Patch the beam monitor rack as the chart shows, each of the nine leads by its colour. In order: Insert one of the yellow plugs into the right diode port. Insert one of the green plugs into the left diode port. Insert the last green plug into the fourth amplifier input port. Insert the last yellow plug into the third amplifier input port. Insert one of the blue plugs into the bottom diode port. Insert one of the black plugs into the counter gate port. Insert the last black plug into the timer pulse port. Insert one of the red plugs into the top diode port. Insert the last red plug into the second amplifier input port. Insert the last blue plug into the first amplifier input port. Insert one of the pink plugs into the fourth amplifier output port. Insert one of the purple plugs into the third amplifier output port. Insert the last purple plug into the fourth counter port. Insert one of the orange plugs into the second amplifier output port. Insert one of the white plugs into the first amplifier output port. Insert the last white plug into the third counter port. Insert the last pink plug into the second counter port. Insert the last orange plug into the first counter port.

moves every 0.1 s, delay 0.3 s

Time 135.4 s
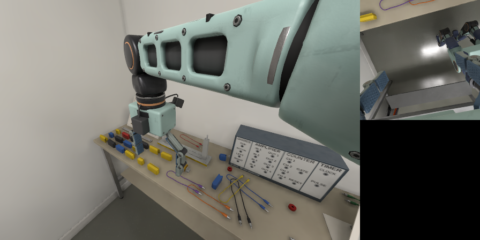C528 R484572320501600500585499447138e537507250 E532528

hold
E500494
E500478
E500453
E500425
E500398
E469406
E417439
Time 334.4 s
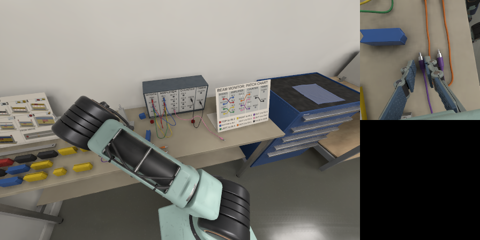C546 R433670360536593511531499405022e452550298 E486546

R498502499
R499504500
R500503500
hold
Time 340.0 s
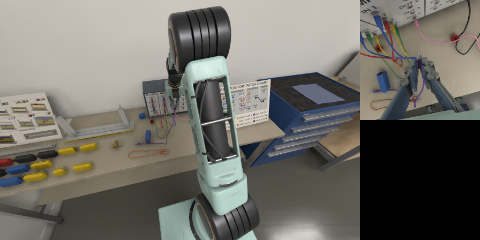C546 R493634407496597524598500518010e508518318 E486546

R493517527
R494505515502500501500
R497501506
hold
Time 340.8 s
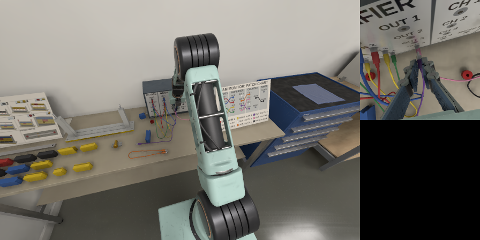C546 R491649423491593536597500523010e509528330 E486546

R499499506499500499500
R498499509
R497500510499500500500
R498500510
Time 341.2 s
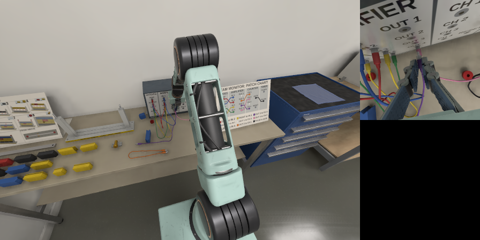C546 R491649423491593536597500523010e509528330 E486546

R498499509
R498499508
R498499509
R498500512
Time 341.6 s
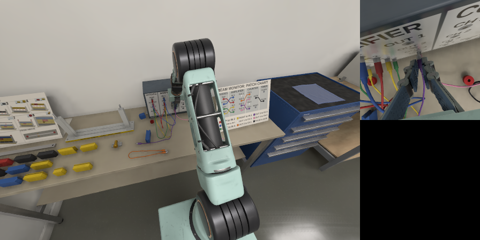C546 R490648428492593535597500523010e508531332 E486546

R497502513
R497501513
R497496512
R497494513
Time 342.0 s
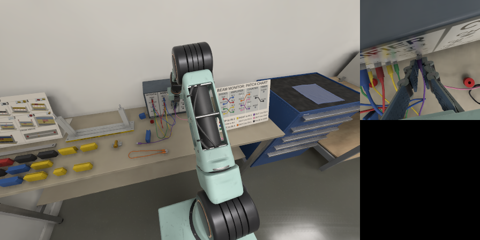C546 R489649430492594533597500523011e507533335 E486546

R497497514
R497500511
R498500508
R499500505
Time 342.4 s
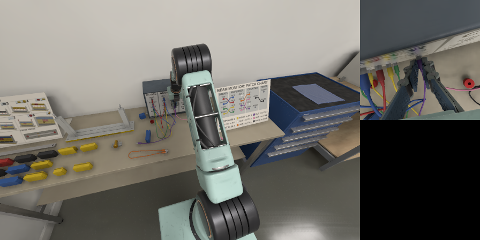C546 R489648431492595532597500523011e507535335 E486546

R500500501
R500500499
hold
hold
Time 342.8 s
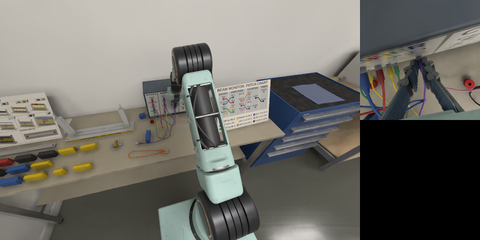C546 R489649430492594534597500523011e507534335 E486546

R500499498
hold
hold
R501500497499499500514
hold
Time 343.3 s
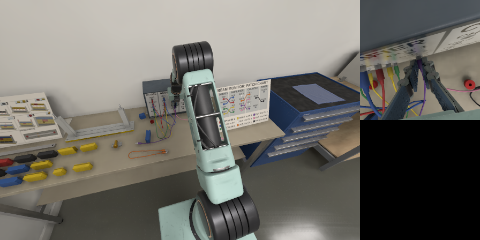C546 R489649430492593535597500523011e508533333 E486546

hold
hold
hold
R500500500
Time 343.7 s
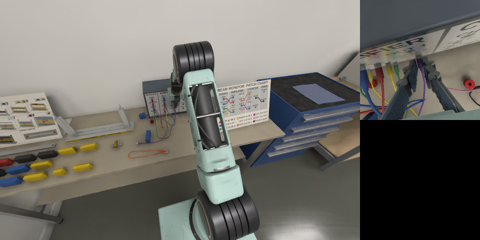C546 R489649429491593535597500524019e508533334 E486546

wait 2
R501493496500500500503
R502486491
R505481481e500480482
R509481471500498500500
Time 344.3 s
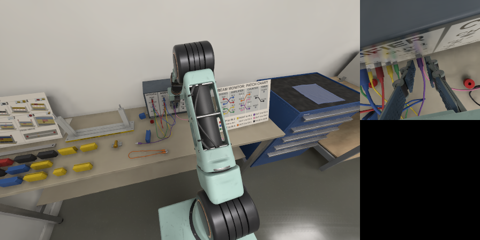C546 R489648428491593534597500524026e508532333 E486546

R517483461500491500500
R523485454499484500500
R510487450499479500500
R489490448499475500500
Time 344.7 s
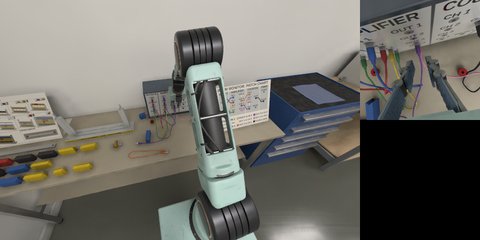C546 R494640417489593535596500529028e513521323 E486546

R469494453499475499500
R458497461499476499500
R449498466498475499500
R447498471498475499500
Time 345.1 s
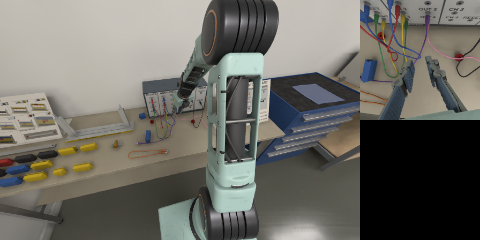C546 R493635398480593530583500556028e522513313 E486546

R446498475499476499500
R445500475499476499500
R445505475499475499500
R447512476499476500500
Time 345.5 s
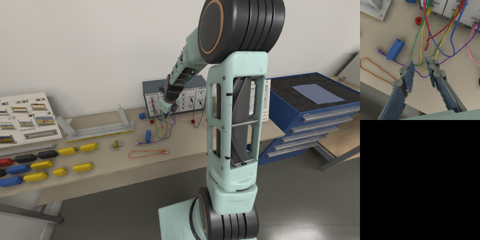C546 R469634382472594519554499584028e520511309 E486546

R453522480500478500500
R461529483500481500500
R475529488500487501500
R488524494500493501500
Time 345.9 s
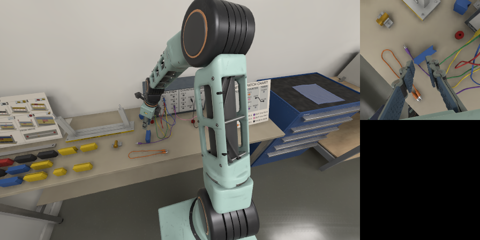C546 R447639372469595507521500598028e513516316 E486546

R497513499
hold
hold
hold
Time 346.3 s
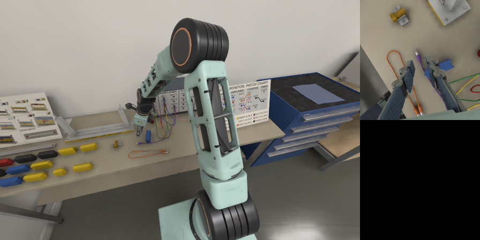C546 R440649368468595503508500600028e509521322 E486546

hold
hold
R497508498500498500500
R494517497500495500500
R492530497500494500500
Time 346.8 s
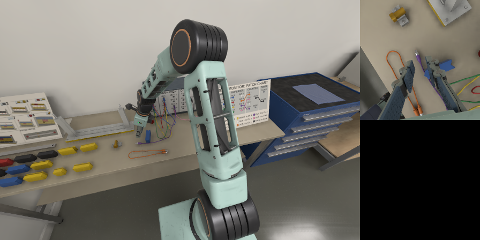C546 R440649368467595503508500600028e509522323 E486546

R493539497500495500500
R495537498500497500500
R496530499
R498519500
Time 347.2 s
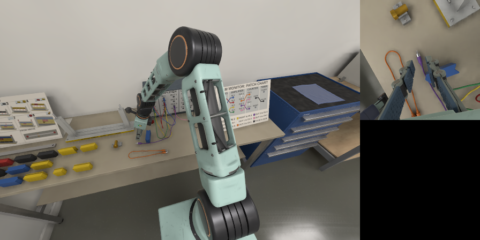C546 R438657367467595501502500600028e507526327 E486546

R499512499500499500500
R499505500
hold
hold
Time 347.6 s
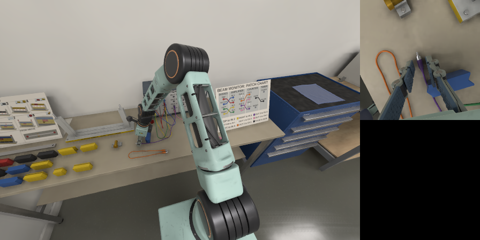C546 R436670367467595500499500600028e504535334 E486546

R500502500500501500472
hold
hold
hold
hold
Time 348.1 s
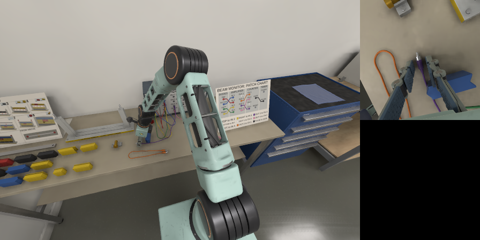C546 R436671367467595499499500600028e503535335 E486546

hold
hold
hold
R500492499
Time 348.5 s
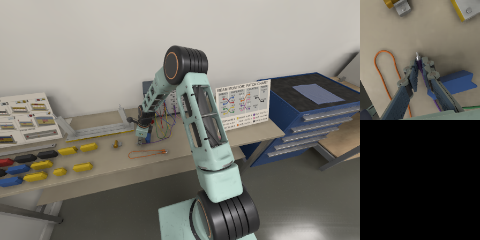C546 R436671367467595499499501600011e503535335 E486546

R500483498
R501470495
R503460495
R509451498500502499500
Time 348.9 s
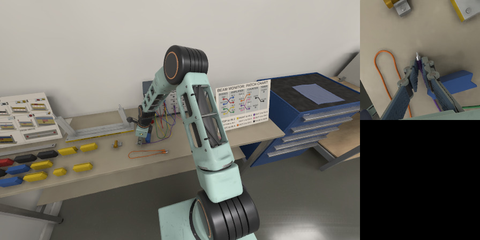C546 R436670366467594500500500600011e504535334 E486546

R518449502499506499500
R533457508499512499500
R547467512499517499500
R554475514498520498500e518479472
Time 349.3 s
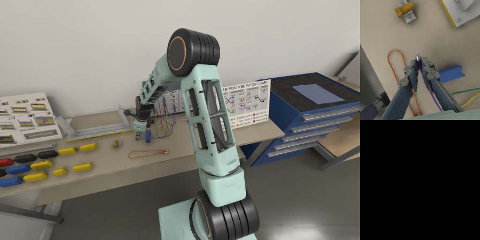C546 R438651365468595501502499600011e510520322 E486546

R556478515498521498500e514483473
R556481516498522498500
R556484518499523498500
R553491526499525499500
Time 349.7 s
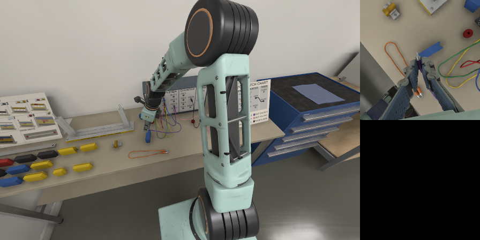C546 R455638370470595507524500597011e517513312 E486546

R549499534500526500500
R543509542501526500500
R537515546502526500500
R533516549502526500500
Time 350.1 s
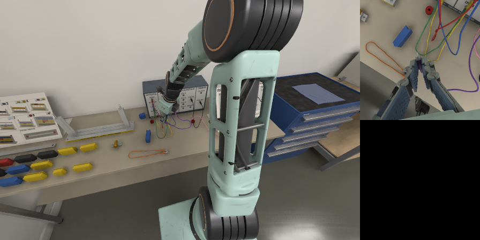C546 R479631379475596515556501583011e522508305 E486546

R530516551502526500500
R528525546502523499500
R525535541502519499500
R520542537503514500500
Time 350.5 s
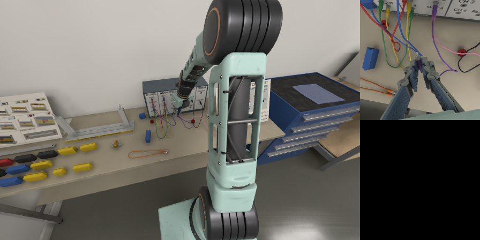C546 R496636398483595524584501555011e523513314 E486546

R514541534503510500500
R506531529502506500500
R499518523
R498508512
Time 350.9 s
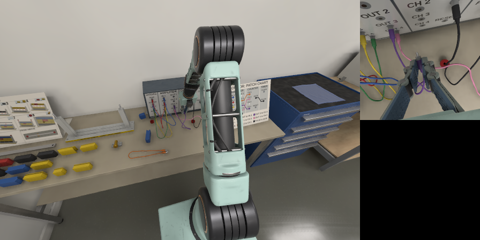C546 R508652418491595530596500527011e519529333 E486546

hold
R499500500
hold
hold
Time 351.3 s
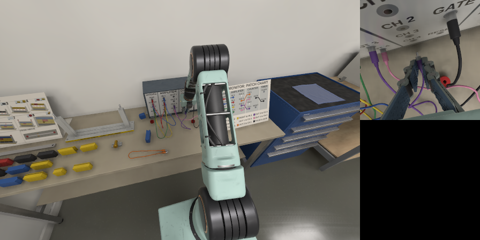C546 R508659426493595531597500523011e518535337 E486546

R498500504498500500500
R497499509497500500500
R497499512497500500500
R497499511
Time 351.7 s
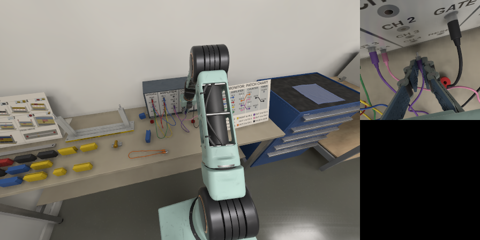C546 R508659426493595532597500523011e518535337 E486546

R497500510
R498500509500500499500
R498499509
R498499510
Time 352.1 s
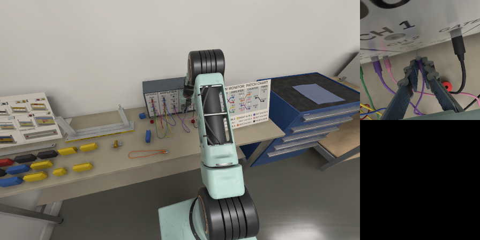C546 R507659431493596528597501523011e517540341 E486546

R497500511
R497501512
R497499511
R498496509
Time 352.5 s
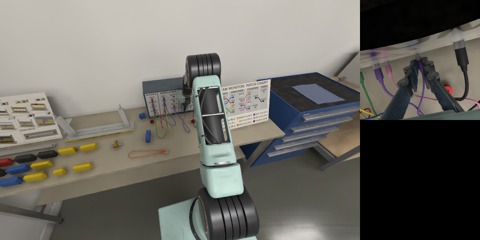C546 R506659434494596526597500523011e516542342 E486546

R498497509
R498499509503500501500
R498499507
R499499504
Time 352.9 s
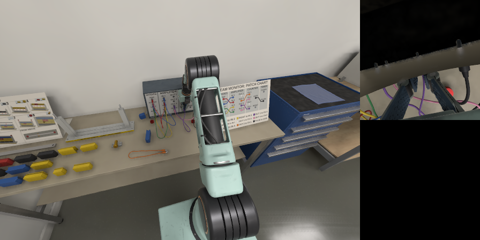C546 R506659435494597525597500523011e516544344 E486546

R500499501
R500499498
R500499497
hold
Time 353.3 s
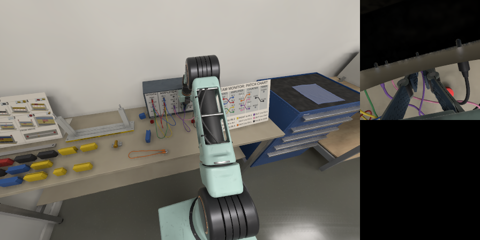C546 R506659435494596527597500523011e516543343 E486546

hold
R500499497499500500514
hold
hold
